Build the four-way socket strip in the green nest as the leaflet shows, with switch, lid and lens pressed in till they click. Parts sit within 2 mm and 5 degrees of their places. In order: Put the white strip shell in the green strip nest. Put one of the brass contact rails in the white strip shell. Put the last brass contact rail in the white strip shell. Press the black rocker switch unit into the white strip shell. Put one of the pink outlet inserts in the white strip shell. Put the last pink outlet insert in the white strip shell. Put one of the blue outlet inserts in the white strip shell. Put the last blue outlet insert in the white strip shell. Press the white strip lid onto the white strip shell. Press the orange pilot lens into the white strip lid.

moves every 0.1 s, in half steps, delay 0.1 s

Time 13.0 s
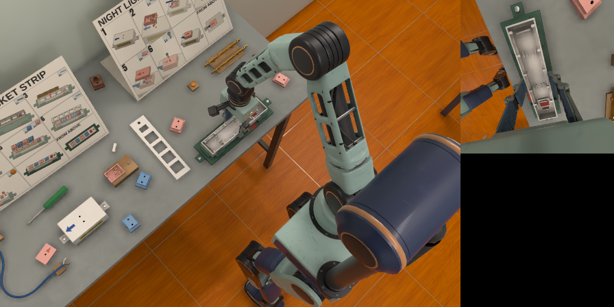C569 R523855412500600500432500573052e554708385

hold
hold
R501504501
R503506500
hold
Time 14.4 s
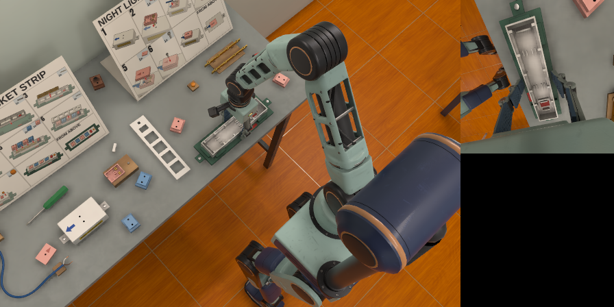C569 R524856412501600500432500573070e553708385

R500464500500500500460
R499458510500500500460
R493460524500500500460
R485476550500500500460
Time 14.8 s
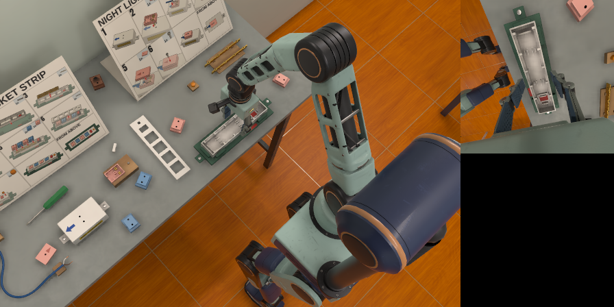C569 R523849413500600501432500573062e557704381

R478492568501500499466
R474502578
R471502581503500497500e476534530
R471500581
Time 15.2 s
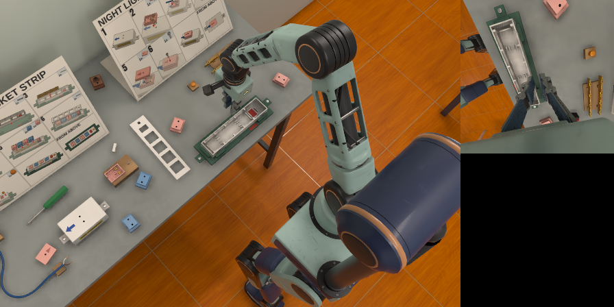C569 R519846426501600501432500573016e557707386

R471500581503500497500
R477500581504500499500
R478498579504500499500
R480498578
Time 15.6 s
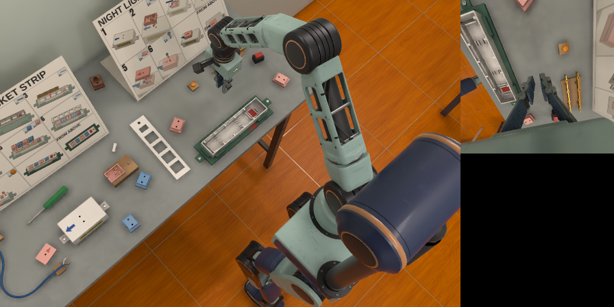C569 R513846444503600502432501573016e552716393

R480500578504500499500
R484508565
R486514548
R493524530
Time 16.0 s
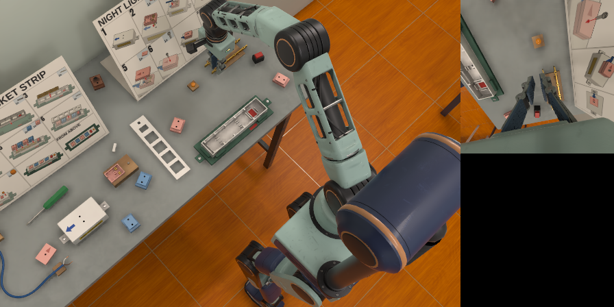C569 R508846460505600504432500573016e549726400

R499530513503500500500
R503526503
R500516500
hold
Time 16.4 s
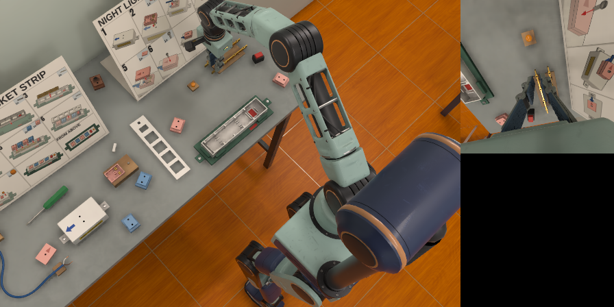C569 R508852464505600505432500573016e548732403

hold
R500500500
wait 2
R500502500
R501506499
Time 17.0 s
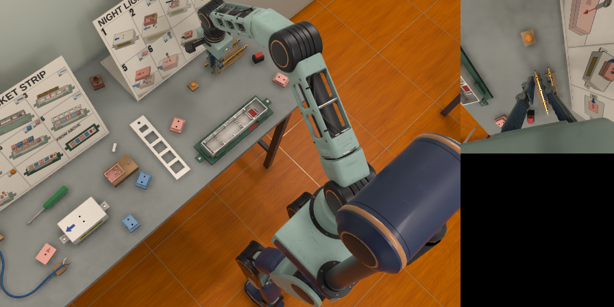C569 R508853464505600505432500573016e548732403

R500510500
R500514500
R500514500
R501512499
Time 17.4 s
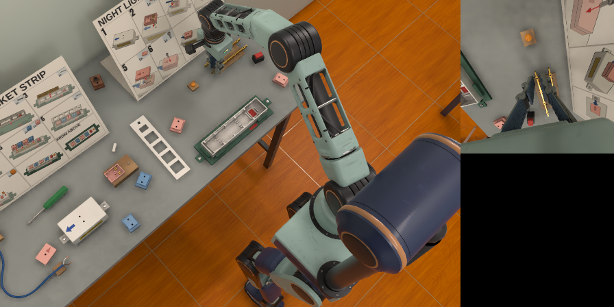C569 R508854464505600505432500573016e547734403

R500508500
R500506500
hold
hold
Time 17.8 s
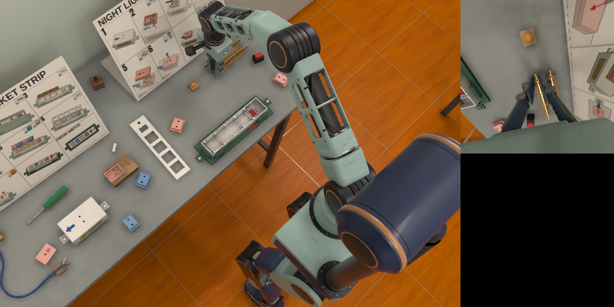C569 R508857464505600505432500573016e547735404

hold
R500500500500500500484
hold
hold
hold
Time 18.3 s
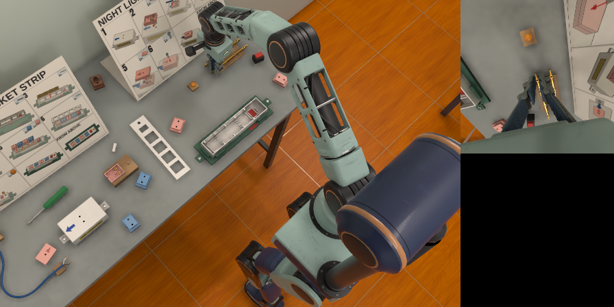C569 R508857463505600505432500573006e547735404

hold
hold
hold
hold
R500496500
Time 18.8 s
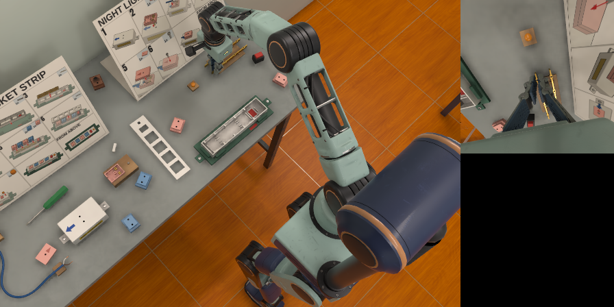C569 R508857463505600505432500573005e547735404

R499492499
R499488499
R499484499
R500478500
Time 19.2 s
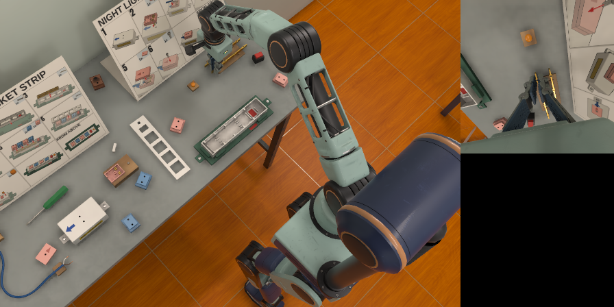C569 R508855463505600505432500573005e547734403

R500474500
R500478500
R500484503
R500488503
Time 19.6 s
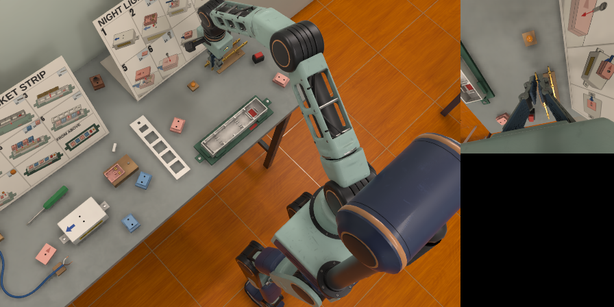C569 R508850463505600505432500573005e548731402

R500492500
hold
hold
hold
R501500496
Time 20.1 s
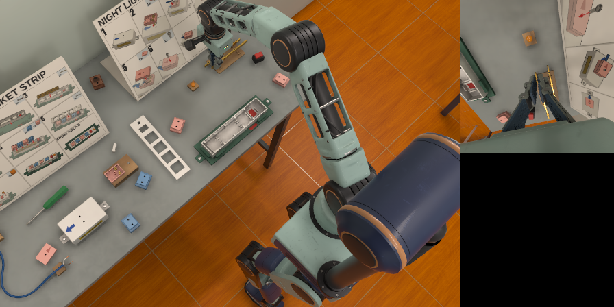C569 R508849463505600505432500573005e548730402

R501496490
R498492482
R495488470499500501500
R494486460
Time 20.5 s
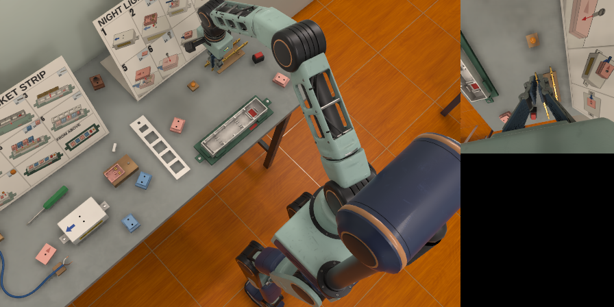C569 R508848460504600505432500573005e549728401

R497484452
R498486439497500500500
R496488429496500501500
R496492426
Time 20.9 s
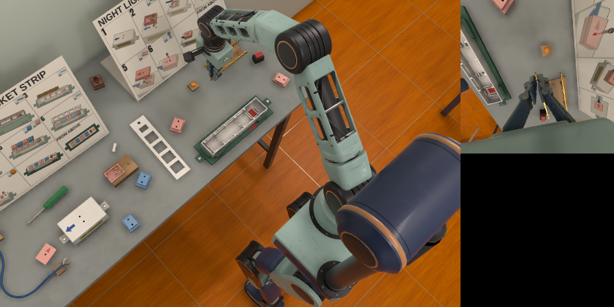C569 R507845449503600504432500573005e549721395

R498496425496500501500
R498498425
R498498425497500503500
R499500424
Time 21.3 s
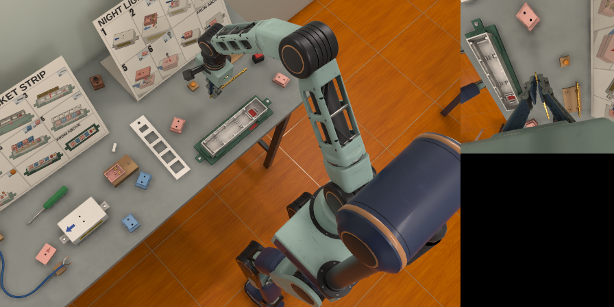C569 R507844432502600502432500573005e550713388

R501500425496500501500
R498500425496500501500
R496502426
R496502426499500501500
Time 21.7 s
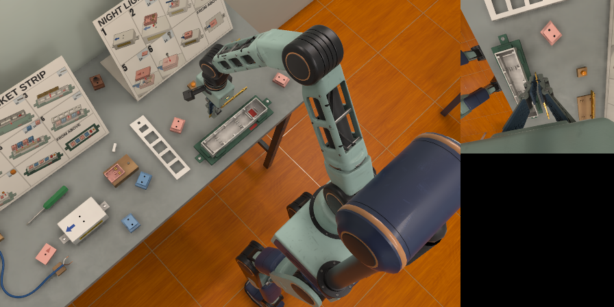C569 R506844416500600501432500573005e551707381

R498502425
R499504435496500501500
R501508453
R503518475
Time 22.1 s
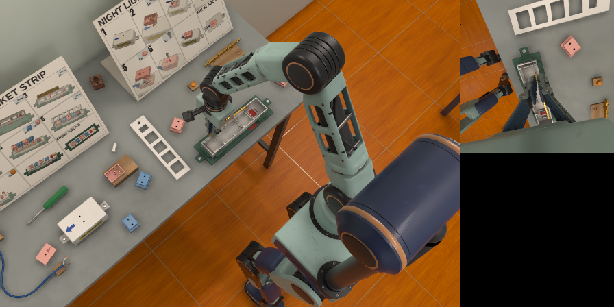C569 R506845401499600499432500573005e550703375

R501524490
R500522497
R500514500
R500506500501500501500
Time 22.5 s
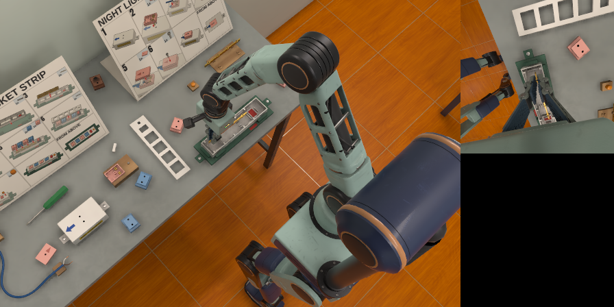C569 R506849399499600499432500573005e548705376

R500502500
hold
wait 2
R500502500
R499504501
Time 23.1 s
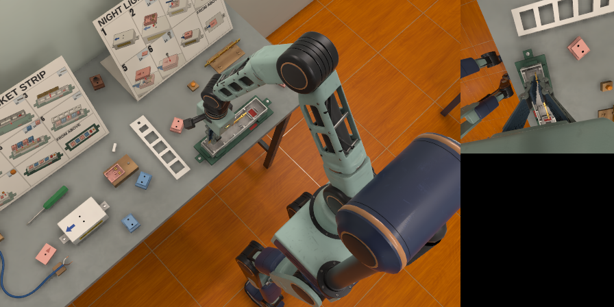C569 R506850399499600499432500573005e547705376

R499504501
R500504503
R500504503
hold
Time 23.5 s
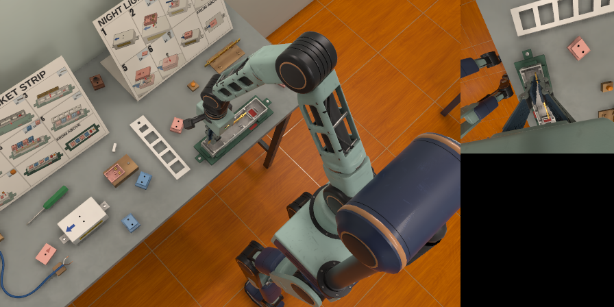C569 R506851399499600499432500573005e547706376

hold
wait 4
R500502500
R500504500
R499504501
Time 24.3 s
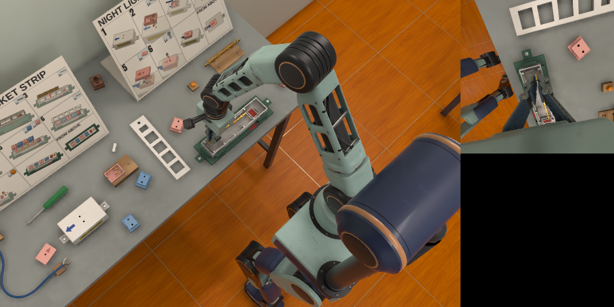C569 R506851399499600499432500573005e547706377

R499502501
R499502499
R499502499500498500500
hold
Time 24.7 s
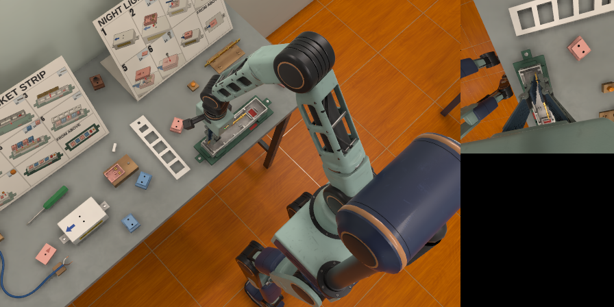C569 R506852399499600499432500573005e546707377

hold
R501500501
hold
hold
hold
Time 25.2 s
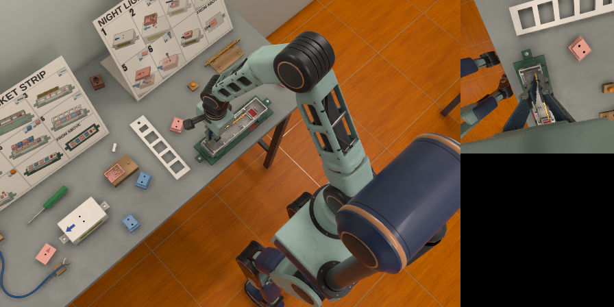C569 R506852399499600499432500573005e546707377

R501500499
hold
hold
hold
R501500501500502500514
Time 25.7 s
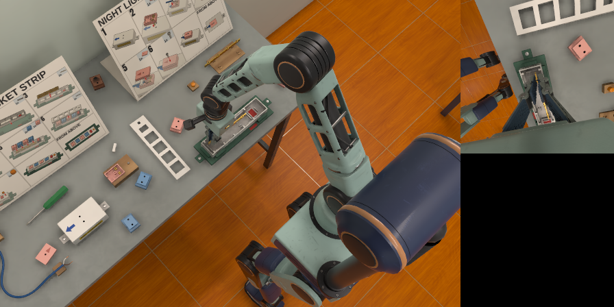C569 R506852399499600499431500573005e546707377

R501500501500502500504
hold
hold
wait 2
R500496500
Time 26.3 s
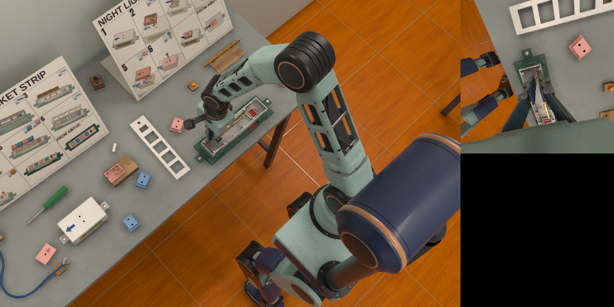C569 R507852399499600499432500573010e546707377

R500488500
R500476500
R499468504500500500506
R500472523
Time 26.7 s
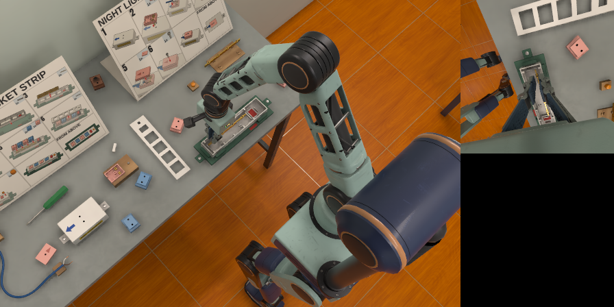C569 R507848400499600499432500573010e548705376

R499482544501500499500
R498496565
R494502581501498499500
R492502588503500497500e490528533
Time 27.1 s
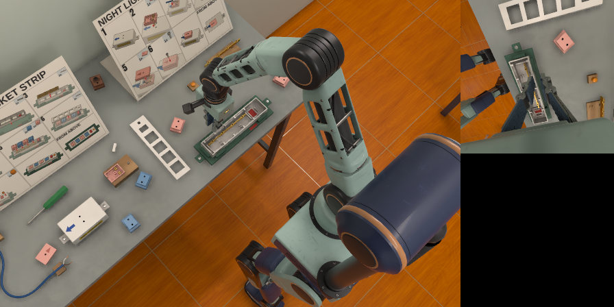C569 R506845410499600500432500573016e550705378

R492500585e489528528
R492498582503500497500
R497500583
R495500585504500499500
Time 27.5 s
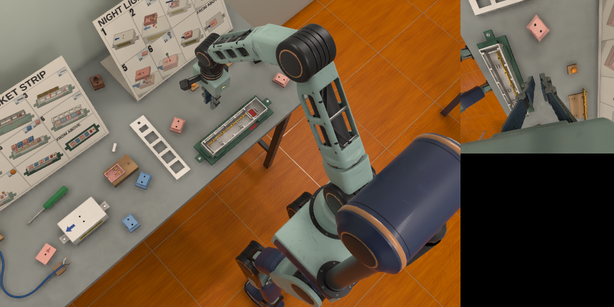C569 R504845429502600501432501573016e548712386

R498500588
R497498583
R497498583504500499500
R494498584
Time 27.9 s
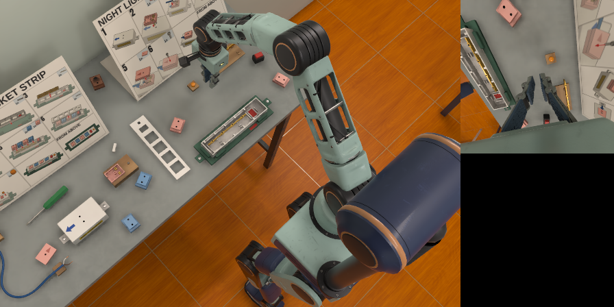C569 R503845447503600502432500573016e548720394

R492500585503500497500
R495506579503500497500
R496514567
R499528544
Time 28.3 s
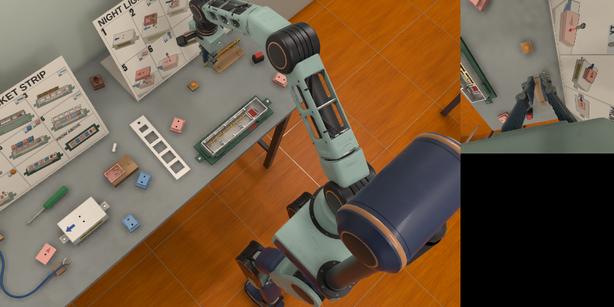C569 R502845465505600503432501573016e546731401

R500538523
R500536508503500500500
R500528503
R500522500
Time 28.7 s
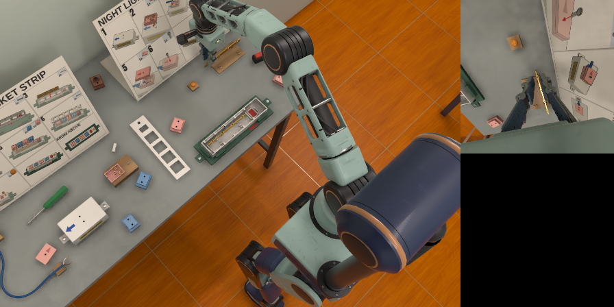C569 R502852470505600504432501573016e545740405

R500516500
R500512500
R499510499
hold
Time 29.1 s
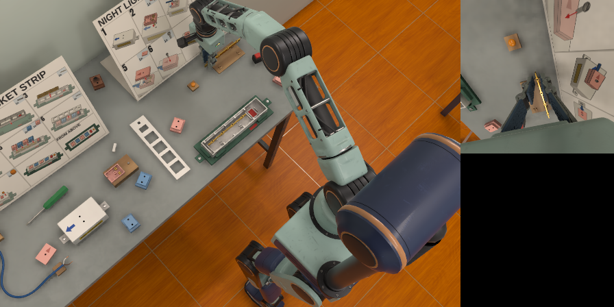C569 R502856470505600505432500573016e544742406

hold
hold
R500500500500500500484
hold
hold
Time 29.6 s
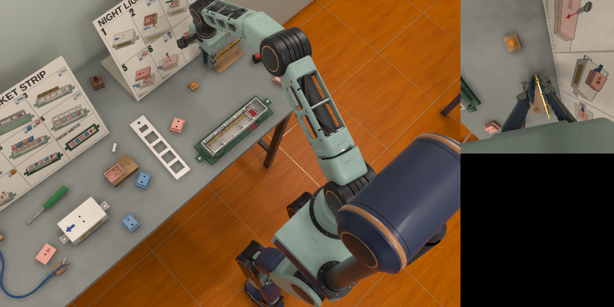C569 R502857469505600505432500573009e544742406

hold
hold
hold
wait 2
R500496500
